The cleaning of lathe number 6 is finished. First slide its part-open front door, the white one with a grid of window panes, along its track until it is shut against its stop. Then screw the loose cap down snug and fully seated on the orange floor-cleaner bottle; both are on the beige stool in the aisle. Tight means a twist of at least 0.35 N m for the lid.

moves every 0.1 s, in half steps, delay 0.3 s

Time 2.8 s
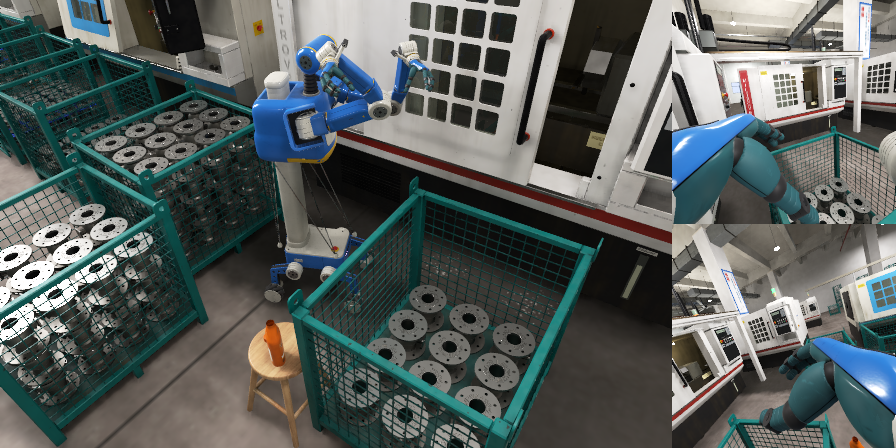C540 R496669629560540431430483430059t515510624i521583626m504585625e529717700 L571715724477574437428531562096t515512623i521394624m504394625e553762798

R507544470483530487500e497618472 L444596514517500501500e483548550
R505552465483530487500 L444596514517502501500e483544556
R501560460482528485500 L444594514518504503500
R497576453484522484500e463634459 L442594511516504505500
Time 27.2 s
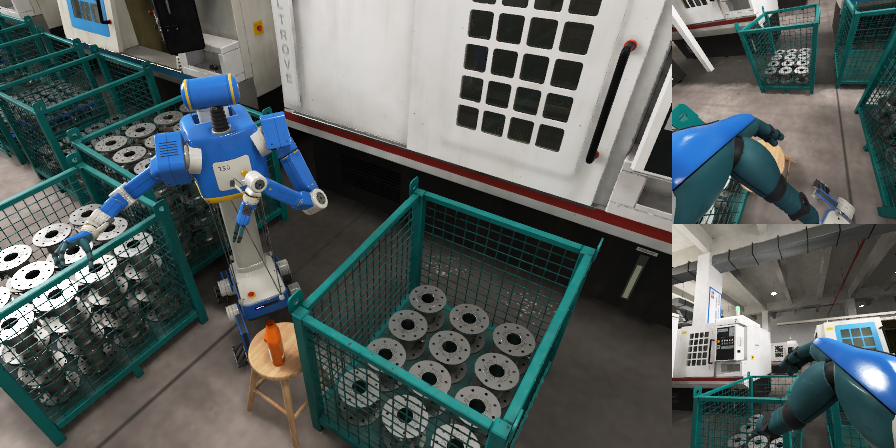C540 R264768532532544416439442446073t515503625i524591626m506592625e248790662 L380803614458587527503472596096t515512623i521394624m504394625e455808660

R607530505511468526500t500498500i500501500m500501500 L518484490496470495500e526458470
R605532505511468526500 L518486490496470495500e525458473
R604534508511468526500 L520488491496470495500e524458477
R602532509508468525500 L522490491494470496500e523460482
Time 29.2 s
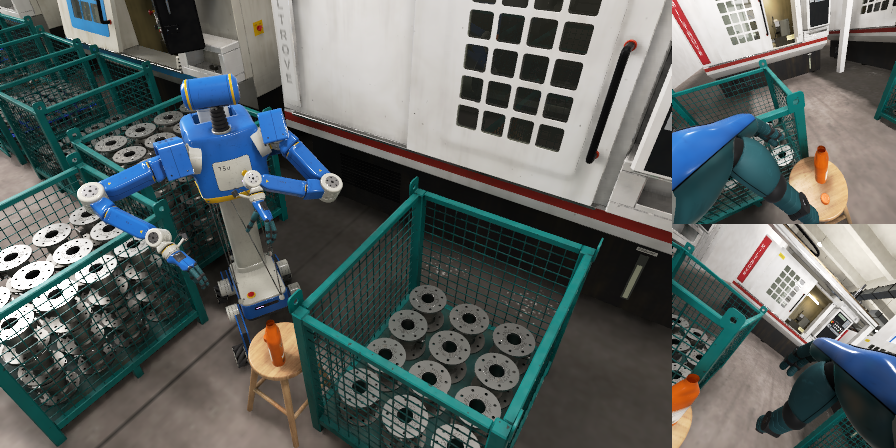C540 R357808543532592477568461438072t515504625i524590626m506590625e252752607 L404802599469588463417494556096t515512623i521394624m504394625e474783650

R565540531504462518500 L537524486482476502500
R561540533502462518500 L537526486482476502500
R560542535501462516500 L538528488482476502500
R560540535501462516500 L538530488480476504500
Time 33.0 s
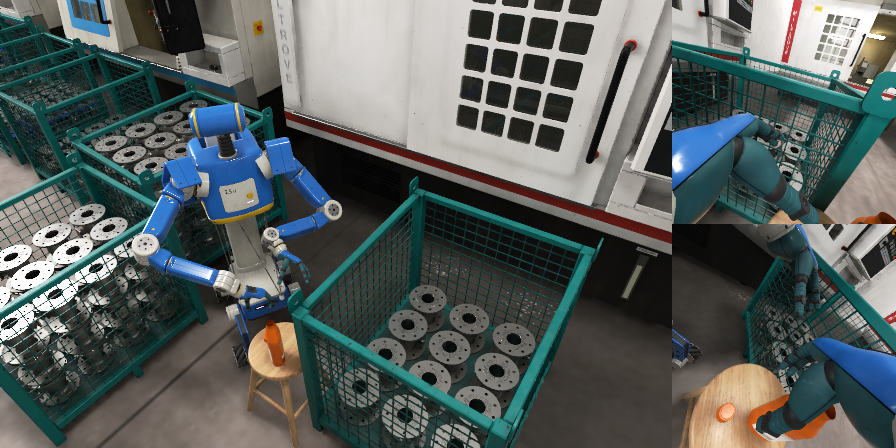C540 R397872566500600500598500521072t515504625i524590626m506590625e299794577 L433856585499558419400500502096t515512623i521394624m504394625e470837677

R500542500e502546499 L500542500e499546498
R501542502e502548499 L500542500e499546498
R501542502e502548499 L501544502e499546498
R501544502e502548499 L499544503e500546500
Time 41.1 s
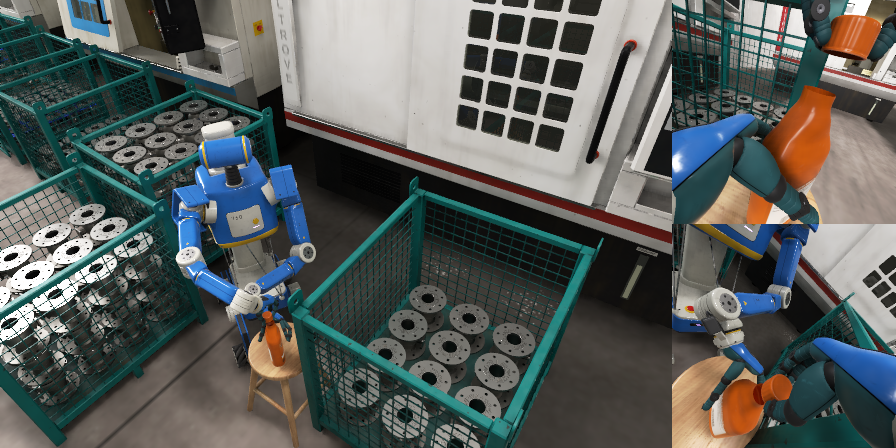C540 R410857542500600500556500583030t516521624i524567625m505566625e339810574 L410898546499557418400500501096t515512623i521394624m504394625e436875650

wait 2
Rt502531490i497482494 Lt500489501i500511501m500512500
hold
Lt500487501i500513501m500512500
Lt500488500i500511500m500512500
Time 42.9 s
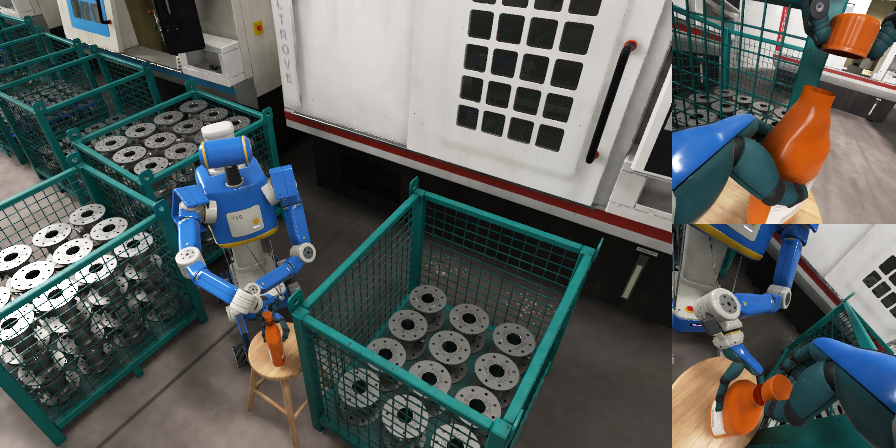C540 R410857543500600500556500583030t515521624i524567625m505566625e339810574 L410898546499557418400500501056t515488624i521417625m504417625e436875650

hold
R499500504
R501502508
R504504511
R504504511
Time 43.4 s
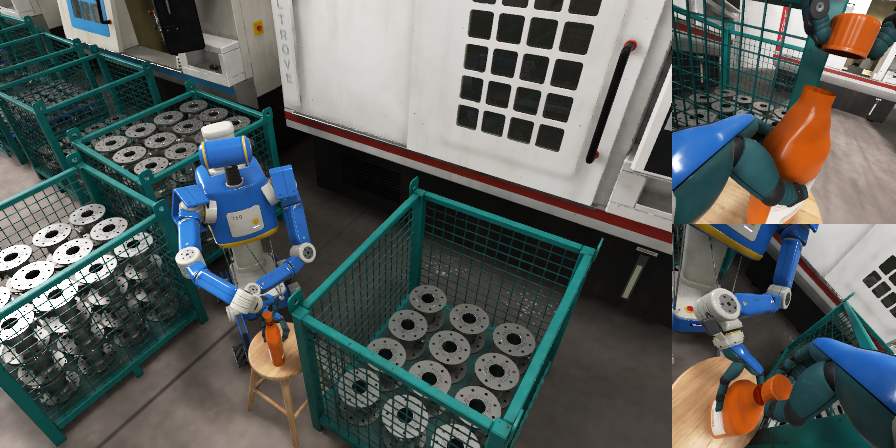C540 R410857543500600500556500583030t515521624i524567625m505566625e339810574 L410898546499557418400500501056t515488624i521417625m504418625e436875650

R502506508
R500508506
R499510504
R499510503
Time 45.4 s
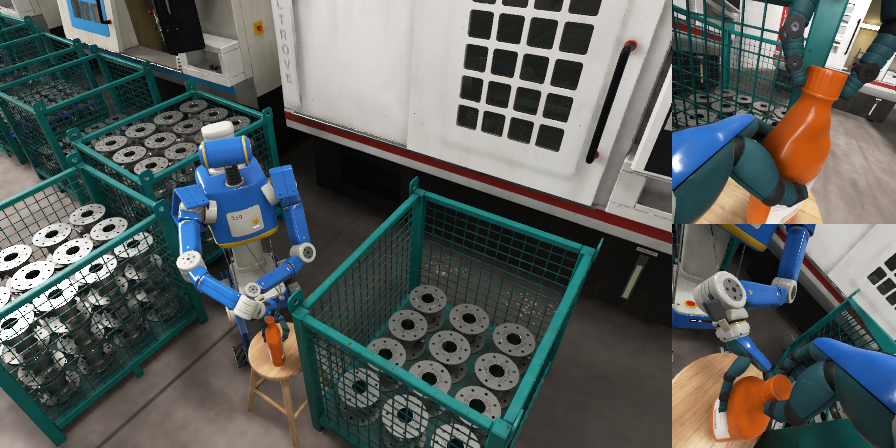C540 R411867544500600500556500583030t515521624i524567625m505566625e338815574 L410898546499557418400500501055t515488624i521417625m504418625e436875650

hold
hold
hold
R499498503500522500500
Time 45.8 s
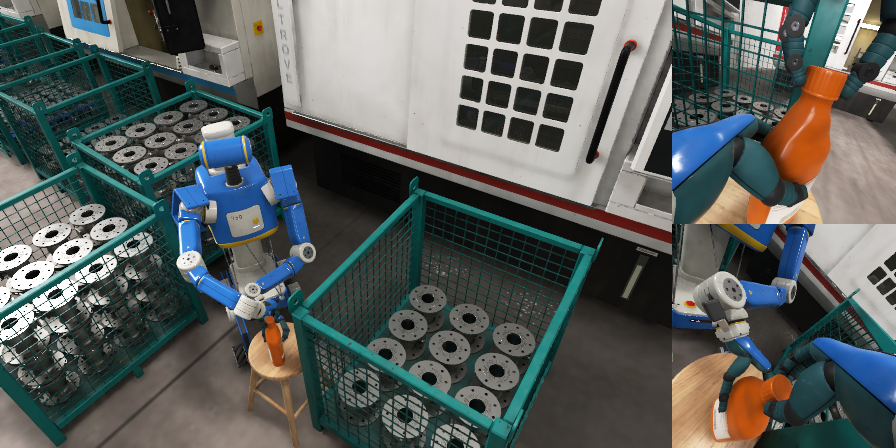C540 R411867544500600500556500583031t515521624i524567625m507566625e338815574 L410898546499557418400500501055t515488624i521417625m504418625e436875650

R501498502500550500500
R498500501500582500500
R499500498500602500500e390492492
R497500499500608500500
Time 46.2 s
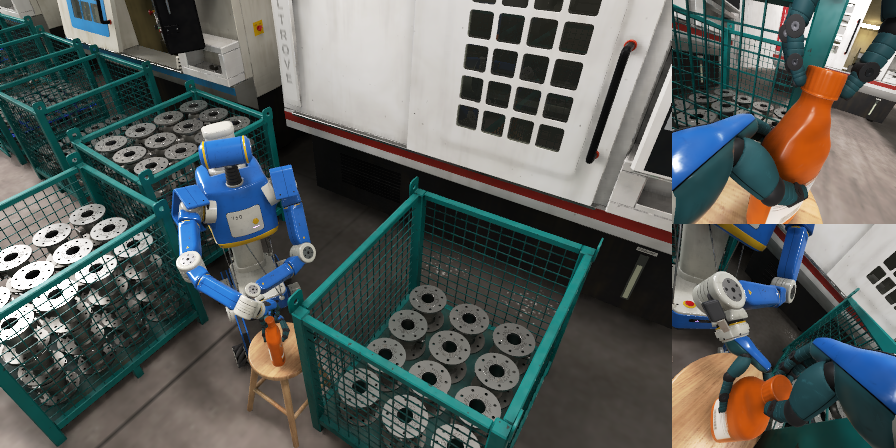C540 R411867545500600500559500581031t514521624i524567625m507566625e337816573 L410898546499557418400500501055t515488624i521417625m504418625e436875650

R500500500500606500500t505531490e422440498
R500500500499596498500e456412502 L501498502
R498498501499586498500e483398506
R498498501500576500500
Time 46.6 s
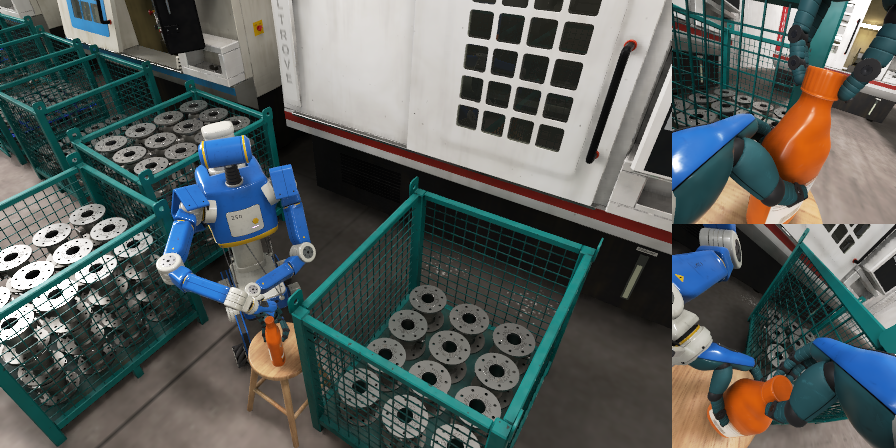C540 R411867544499600500595501530030t513521624i524566625m507566625e317814572 L410898546499557418400500501055t515488624i521417625m504418625e436874650

R498500501500574500500t506532490
R498500501501574502500
R498500501501574502500
R499500503501584502500
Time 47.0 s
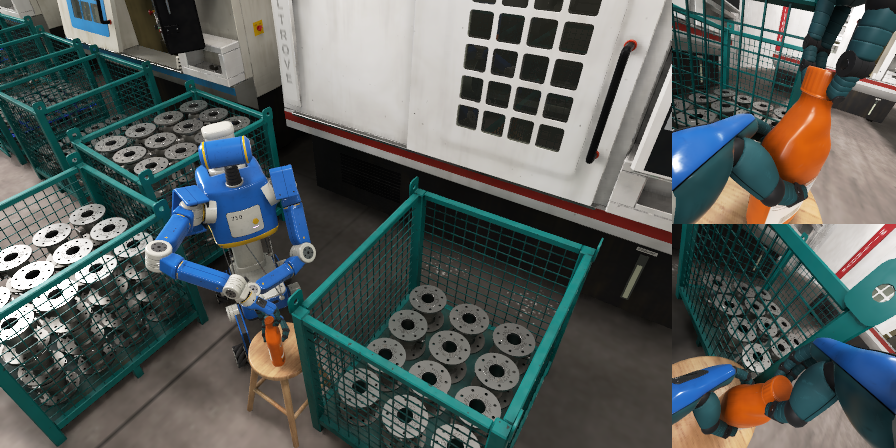C540 R411867544500600500596500471031t513521624i524566625m507566625e311797573 L410898546499557418400500501055t515488624i521417625m504418625e436875650

R498500501498598501500
R499500503498612501500e573502499
R499500503499616503500
R499500503501618502500e604508508
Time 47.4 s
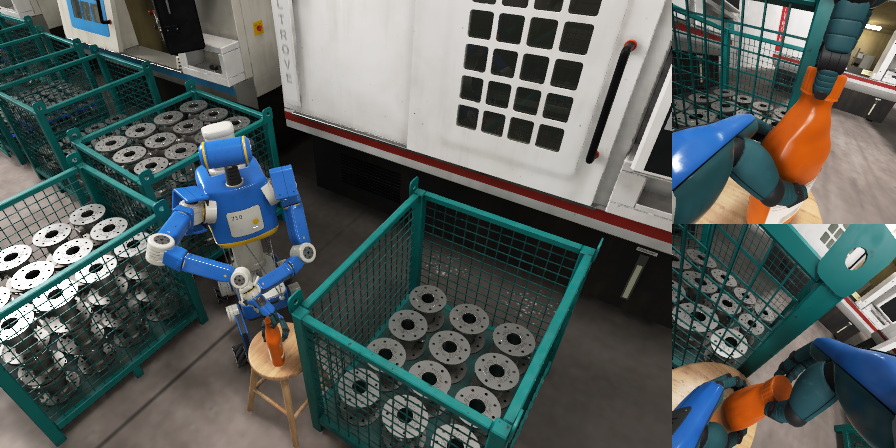C540 R410867544500600501569501428031t515521624i524566625m507566625e315791573 L410898546499557418400500501055t515488624i521417625m504418625e436875650

R499500503501618502500
R499500504499606503500
R499500504499586504500
R499500504501558502500t506532490e555514514
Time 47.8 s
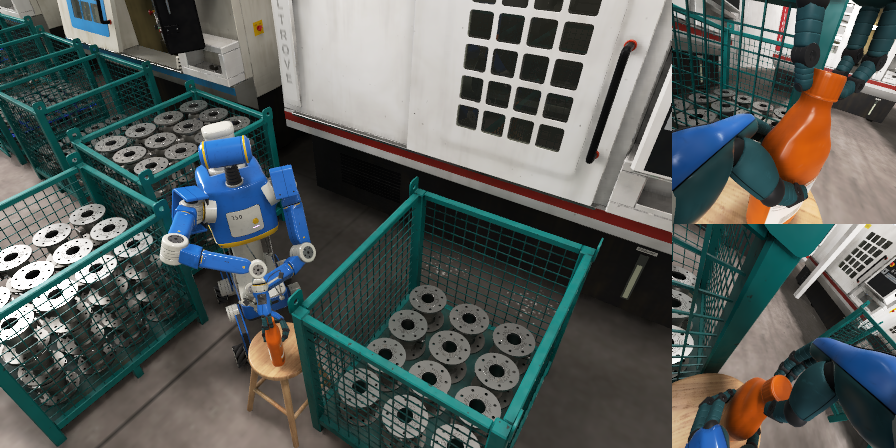C540 R410867543501600501500501400031t515521624i524566625m507566625e330791574 L410898546499557418400500501055t515488624i521417625m504418625e436875650

R499500504501530502500
hold
hold
R501500502502498499500t503525494i497486496m500490497
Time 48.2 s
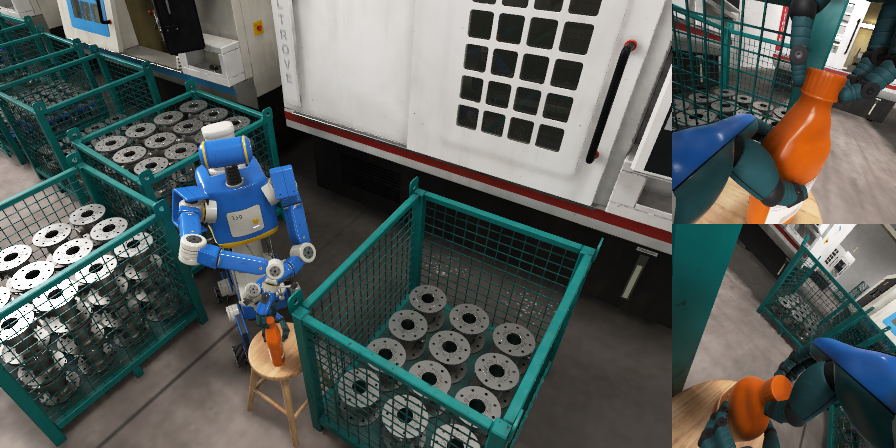C540 R410867544500600500444500417031t515521624i524566625m507566625e344795576 L410898546499557418400500501055t515488624i521417625m504418625e436875650

R501500502502496499500t501509499i499495499m500496499
R501500502502492499500t500499500i500501500m500501500
R501500502501486502500t500497500i500503500m500503500
R501500502501466502500t500496500i500505500m500505500
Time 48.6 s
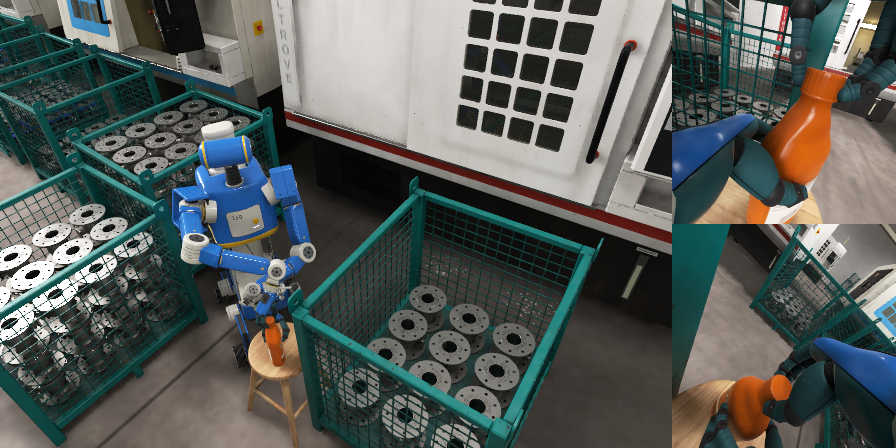C540 R410867544500600500440500420031t516520624i524567625m507566625e346794577 L410898546499557418400500501055t515488624i521417625m504418625e436875650

R503498501501442502500t499490500i500514500m500515500
R502496499502414499500t499494500i500512500m500516500
R502496499502392499500t499498500i500507500m500510500e411484485
R500496500500380500500m500501500
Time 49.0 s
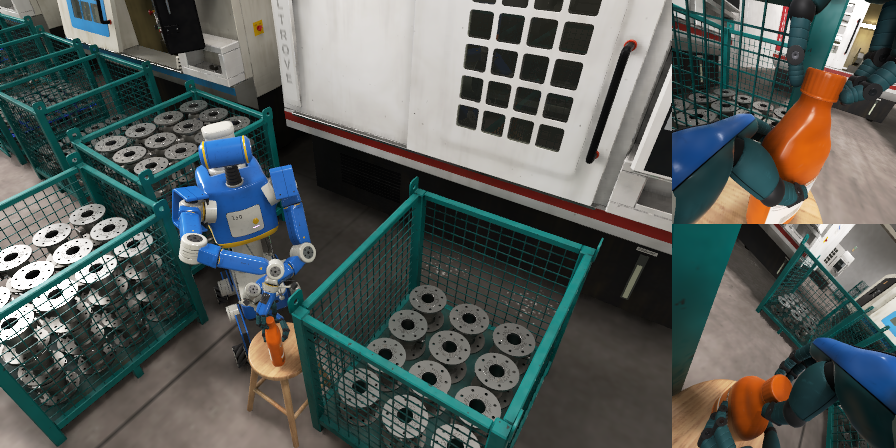C540 R410867544500600500450500413037t516517625i524570626m507569625e343794576 L410898546499557418400500501055t515488624i521417625m504418625e436875650

R501496502499378498500e405492493
R501498502501386497500t500501500
R503496501502394499500e439496501
R503496501500404500500
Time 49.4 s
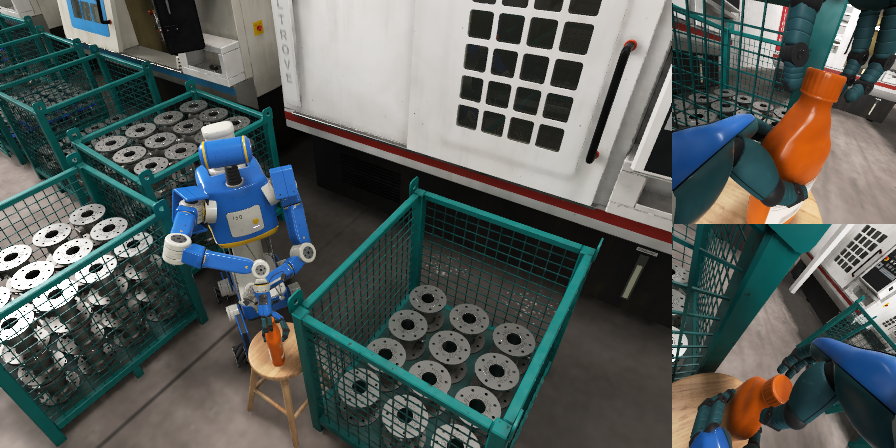C540 R410867543499600500514500401055t515512625i524581626m507582625e328791573 L410898546499557418400500501055t515488624i521417625m504418625e436875650

R504496501499416498500e475508500
R502496499501426497500
R504496499501428497500e485556492
R503496501500426500500e488592489
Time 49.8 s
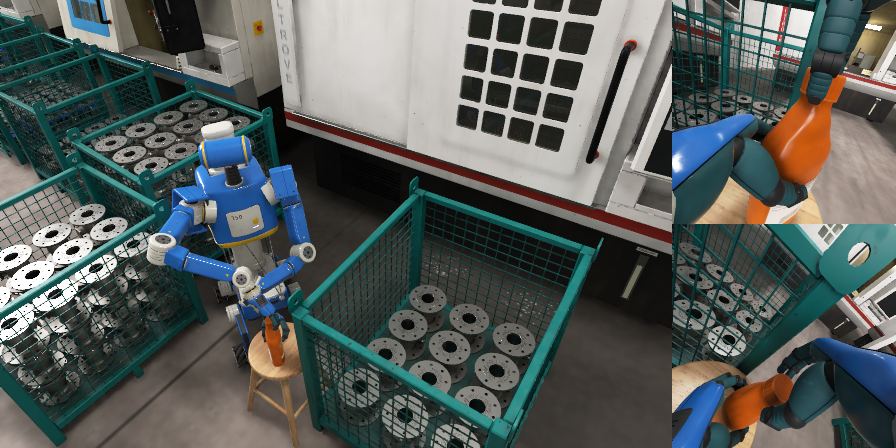C540 R411868544498600500577501436053t515513625i524580626m507581626e315790573 L410898546499557418400500501055t515488624i521417625m504418625e436875650

R503498503500420500500e503612491 Le499500498
R501498504499418498500e522604497
R501500504499416498500
R501496502500424500500
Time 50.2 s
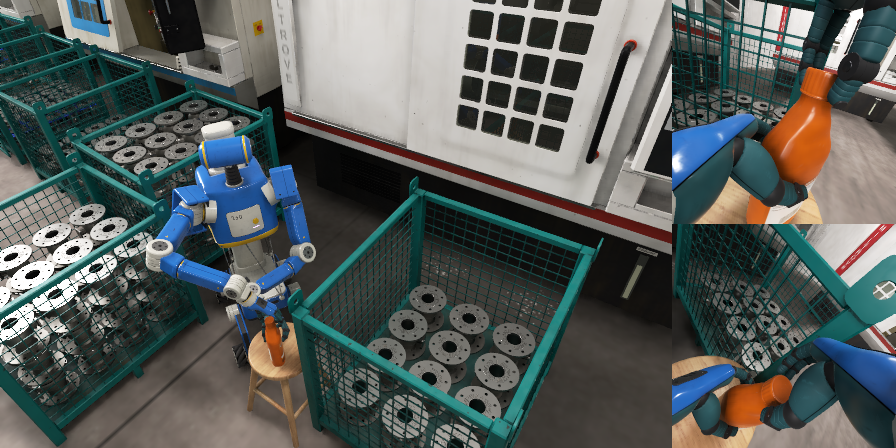C540 R411867544499600500598501482053t515513625i524580626m507581626e312800572 L410898546499557418400500501055t515488624i521417625m504418625e436874650

R501496504500452500500
R501496504498480501500
hold
hold
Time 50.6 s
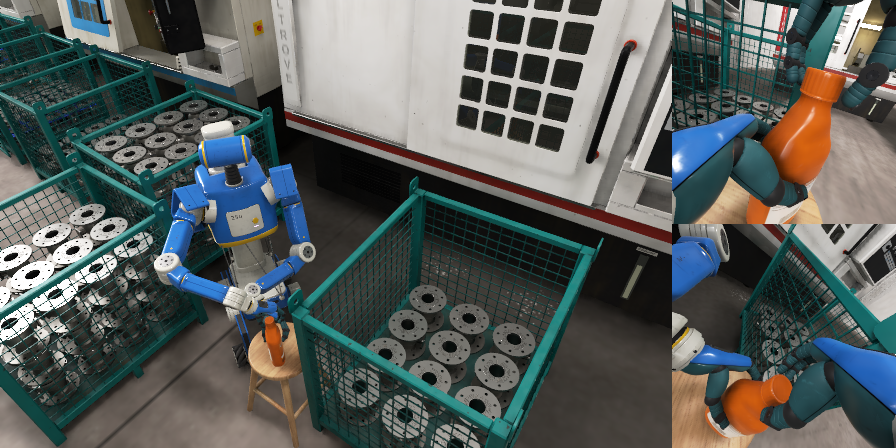C540 R411867544500600500593500536053t515513625i524580626m507580626e318815572 L410898546499557418400500501055t515488624i521417625m504418625e436874650

hold
hold
R500498500
Lt503467493i498522497m501513498
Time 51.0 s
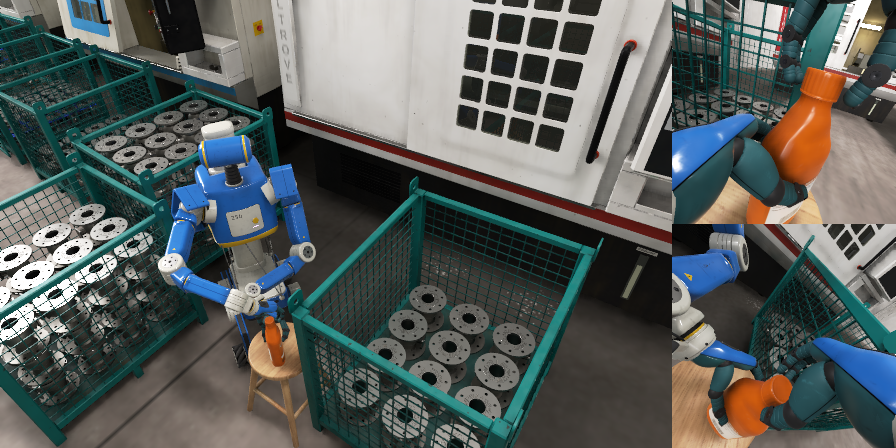C540 R411867544500600500590500544053t515513625i524580626m507580626e321816572 L410898546499557418400500501055t515488624i521417625m504418625e436874650

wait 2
Rt500507500i500492500m500492500
Rt500512500i500488500m500488500
Rt500512500i500488500m500488500
Rt500504500i500491500m500491500
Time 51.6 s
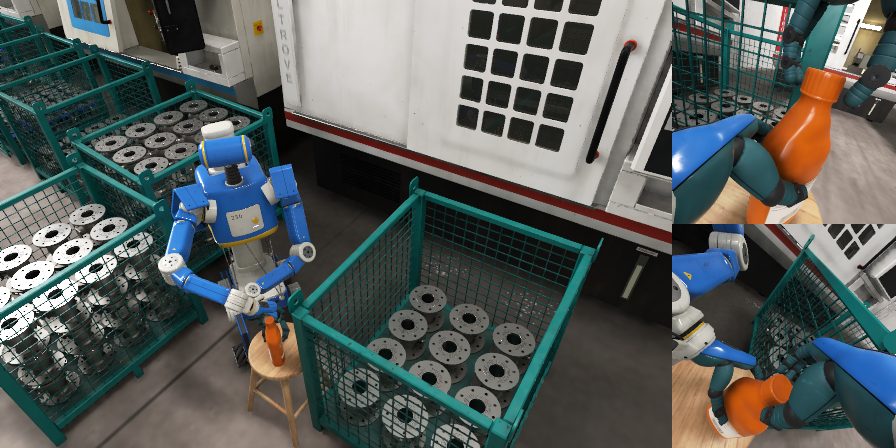C540 R411867544500600500590500544053t515513625i524580626m507580626e321816572 L410898546499557418400500501055t515488624i520417625m504418626e436874650

Rt500506498i499498499m500499499
Rt501519495i498493497m499496497
Rt503531490i498489496m499491495
R503496501i498487496m499490495
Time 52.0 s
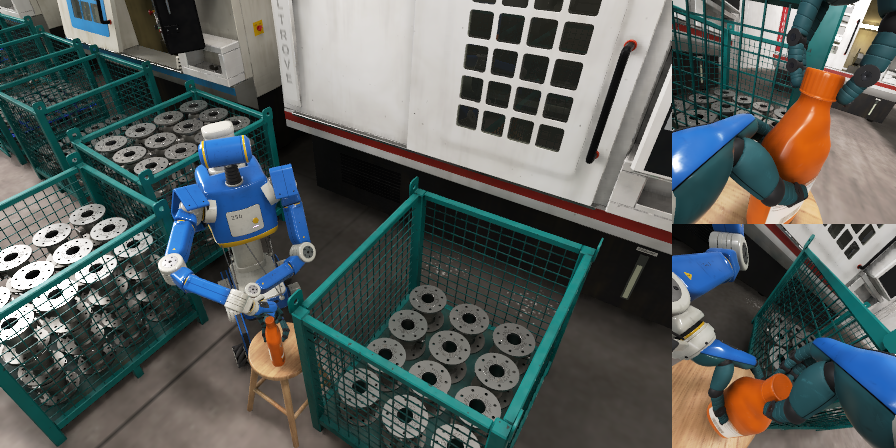C540 R411867544500600500590500544034t515520625i525570626m507568626e321816572 L410898546499557418400500501055t515488624i520417625m504418626e436874650

R503496501500506500500t503530490i498483495m500486495
R503496501500526500500
R501496502500548500500
R500496500500570500500e449466500
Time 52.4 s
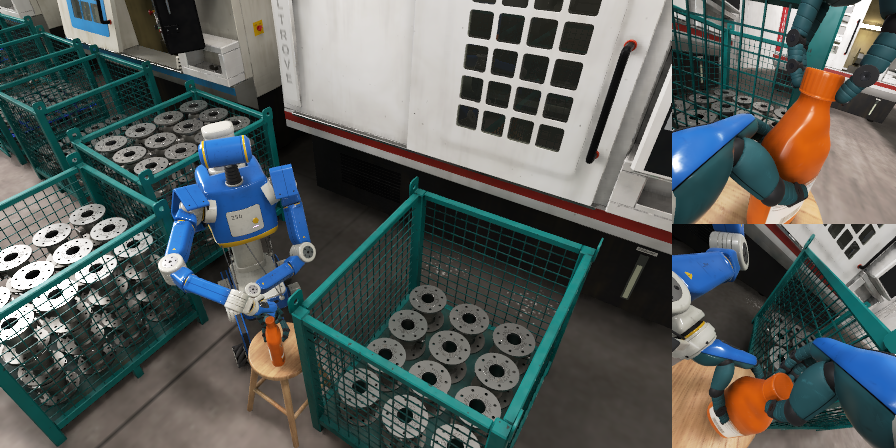C540 R411868544500600500590500544031t515523624i524570625m506568624e321816572 L410898546499557418400500501055t515488624i520417625m504418626e436874650

R499496498500582500500
R497496499499586498500e469436502
R498496501499582498500 Le497500499
R498496501499580498500
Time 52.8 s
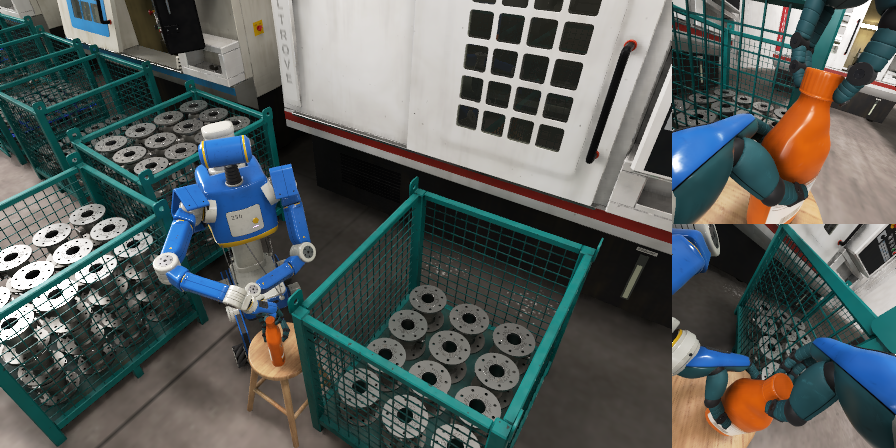C540 R411868544499600500599501517031t514523624i524569625m507568624e315813572 L410898546499557418400500501055t516488624i520417625m504418626e436874650

R500496500500576500500
R501496502500572500500
R500496500500562500500
R500496500499548498500
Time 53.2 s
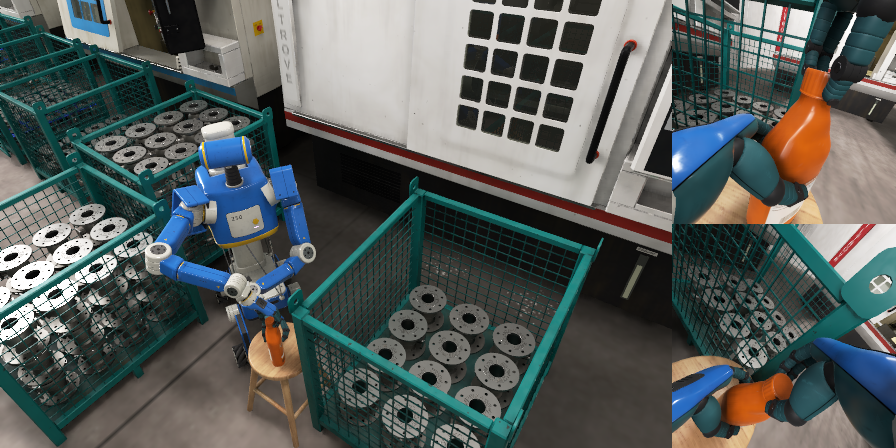C540 R411868543499600500592500462031t514523624i524569625m507568625e310800572 L410897546499557418400500501055t515488624i520417625m504418626e436875650

R500496500500538500500t506530490m499487495
R500496500500534500500
R500496500500534500500
R500496500500534500500t510531490i498485496
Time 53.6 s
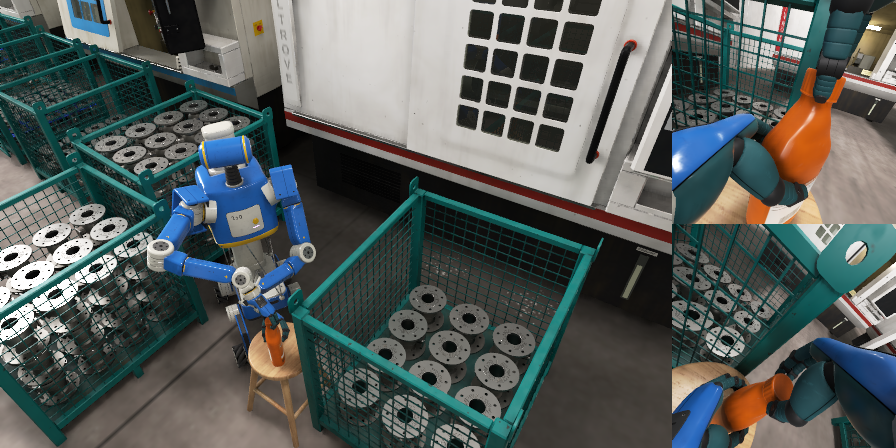C540 R411868543500600500569500428031t512522624i524569625m507568625e313797572 L410898546499557418400500501055t515488624i520417626m504418626e436875650

R501496502500530500500
R498496501498522501500e519494500
R498496501498516501500t513531490i497486496m499486495
R498496501501512502500
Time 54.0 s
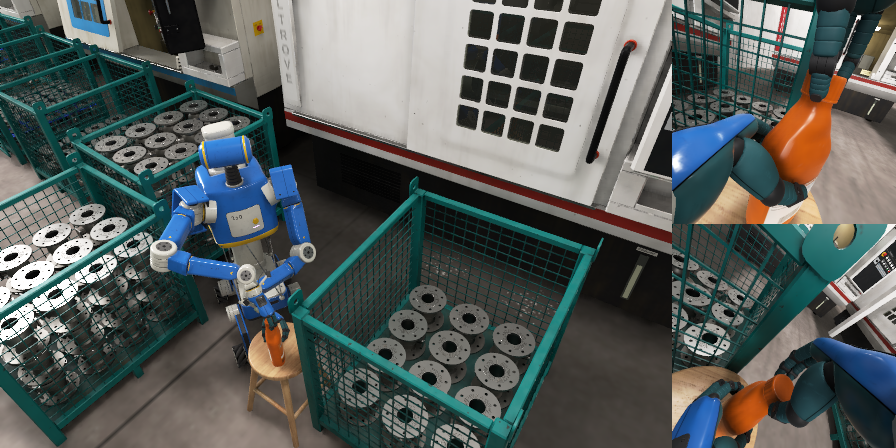C540 R411868543500600500551500414030t509523624i525568625m507568625e316798572 L410897545499557418400500502055t515488624i520417626m505418626e437875650

R500496500501514502500t515531490
R500496500500514500500
R501498502500496500500 L501498502500500500500
Rt516532490
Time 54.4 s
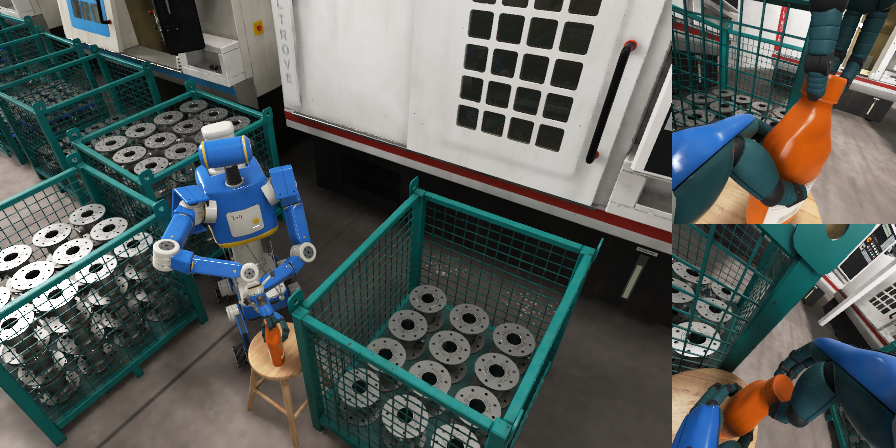C540 R410868543500600500541500409030t509523624i525567625m507569625e319797572 L410897545498557418400500502055t514488624i520417626m505417626e437874650

hold
hold
hold
R498496501500510500500t515532489i496485495
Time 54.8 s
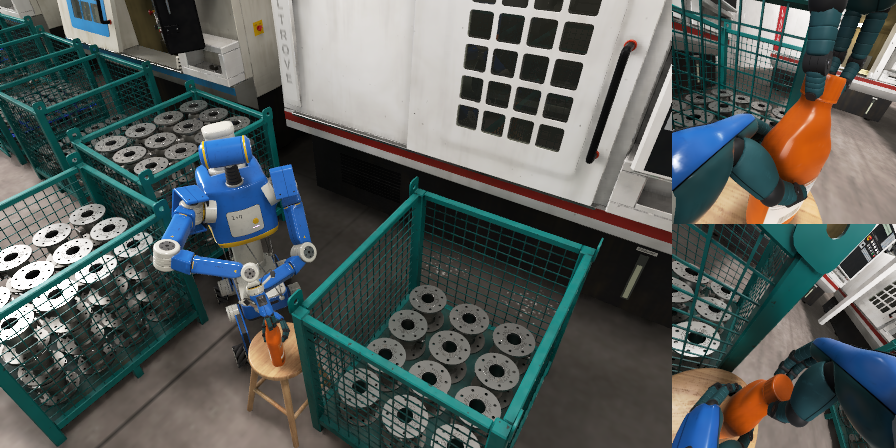C540 R410868543500600500542500409031t511522624i525568625m507568625e319797572 L410897545497557418400500503055t514488624i520417626m505417626e437874650

R498496501500518500500
R501496502500516500500
Rt516532489 Lt505468493i500522496m500514496
hold
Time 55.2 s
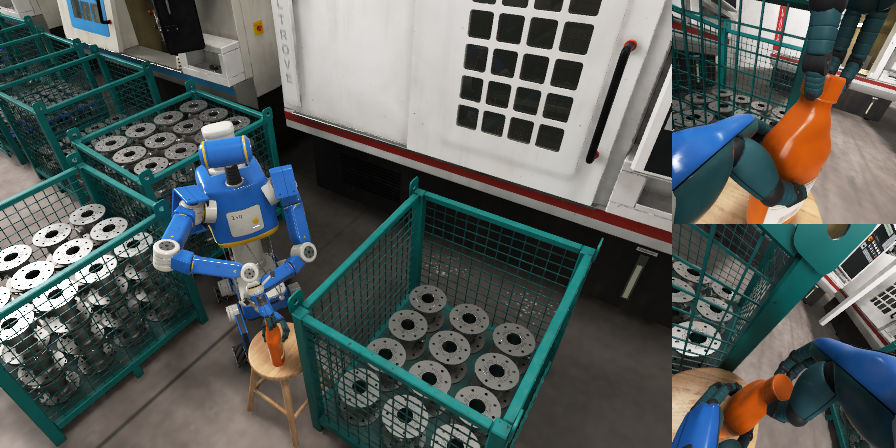C540 R410868543500600500541500409031t512522624i525568625m507568625e319797572 L410897545497557418400500503055t514488624i520417626m505417626e437874650

hold
Rt509517496i499492498m499493497 Lt503484498i499511499m500507499
Rt499500500i500499500m500499500 L499496503t499500500i499500500m500500501
Rt500498500i500502500m500502500 Lt500502500i499498500m500498500
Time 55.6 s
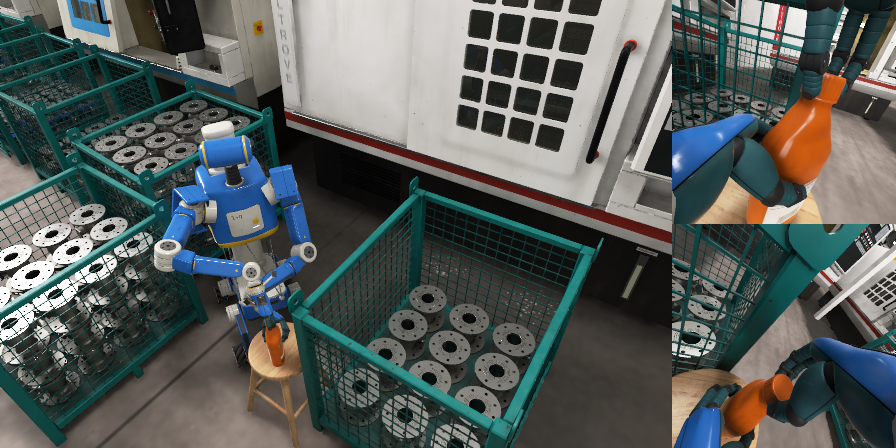C540 R410868543500600500536500407031t512522624i524568625m507568625e320797572 L410898545497557418400500504055t514487624i521417626m505417626e437875650

Rt501496500i499504500m500504500 Lt500504500i499496500m500496500
Rt503491500i500511500m500511500 Lt500511500i500490500m500490499
Rt504485500i500518500m500516500 Lt501519500i500478498m500478499
Rt503489500i500513500m499512500 Li500484499m500483500
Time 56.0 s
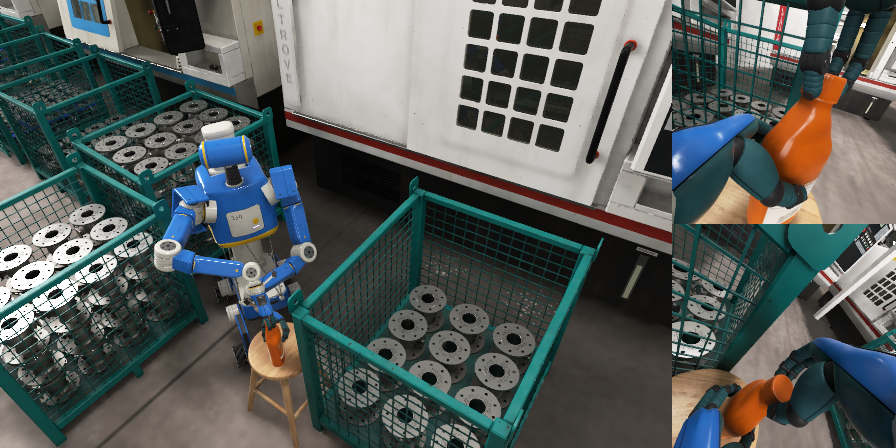C540 R410868543500600500535500406034t510520624i524569625m507569625e320797572 L410897546497557418400500503059t514489624i521415626m505416626e437875650

Rt502495500 Lt501511499i500493499m499491499
Rt501500500
hold
R501496502 L501496502
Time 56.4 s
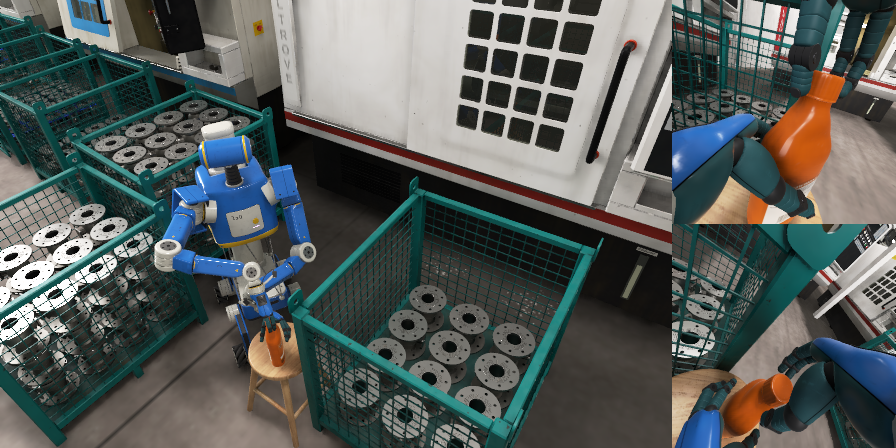C540 R410868543500600500534500406062t514508624i524585625m507584625e320797572 L410897546498557418400500502095t514506625i521395625m505397626e437875650

R501494502 L501494504
R501486502 L501490510
R499474503 L501484521
R499456503 L501474535
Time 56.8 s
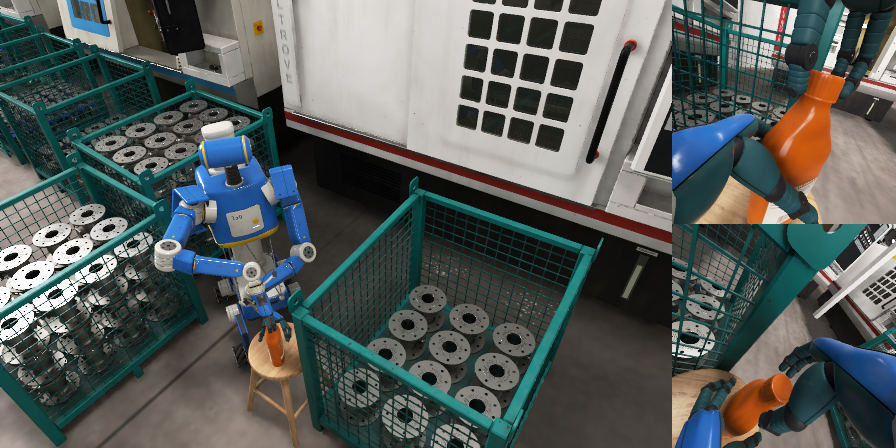C540 R410868543500600500534500406063t515508624i524586625m506585625e320797572 L410897546498557418400500502096t515510624i521397625m504396625e437875650

R501440502 L503462554
R501428502e498462507 L505452566
R500422500 L503446575e530510532
R501424502 L503446573e528506527
